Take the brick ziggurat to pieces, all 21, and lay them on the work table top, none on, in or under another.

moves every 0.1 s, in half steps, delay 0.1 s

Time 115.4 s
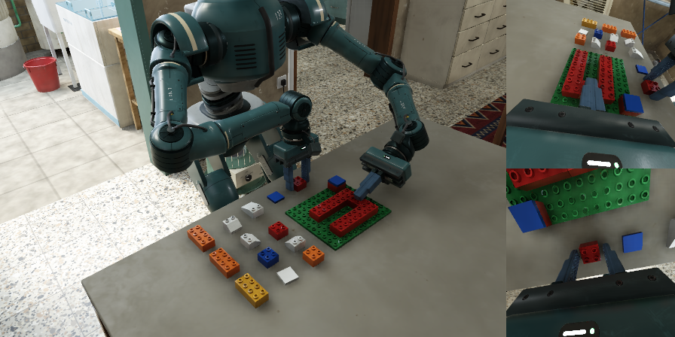C534 R521654458505600495421500439045e454602424 L554646434429541442438501578000e596613540

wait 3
R501474498
R500448496500502500500
R506448488500510500500
R512464477502520501500
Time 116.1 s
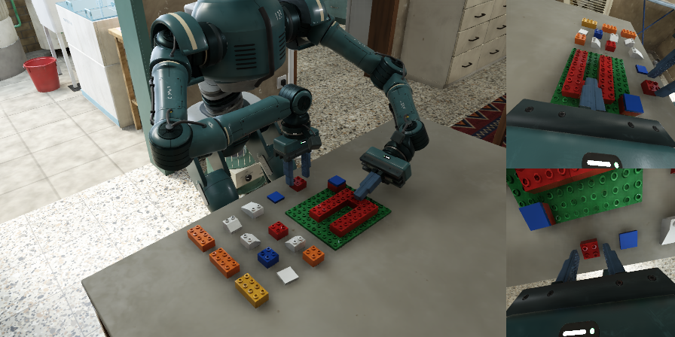C534 R521648458505600494421500439045e454599423 L554646434429541442438501578000e596613540

R518482469502528501500
R518494464502534501500
R519500463503538499500
R520500465503538499500
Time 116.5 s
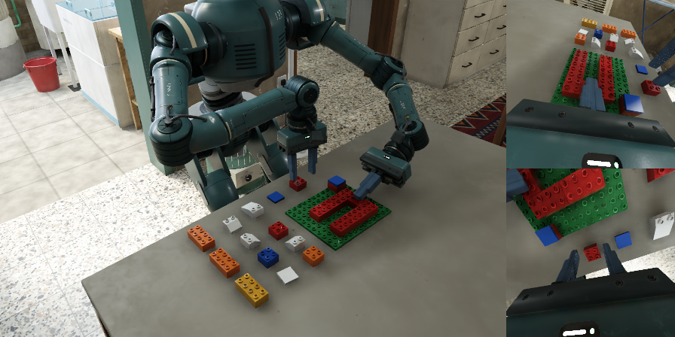C534 R524643452503600495410501456045e456597423 L554646434429541443438501578000e596613540

R520500465502536501500
R523498464502536501500
R522498462501538498500
R522498462501538498500
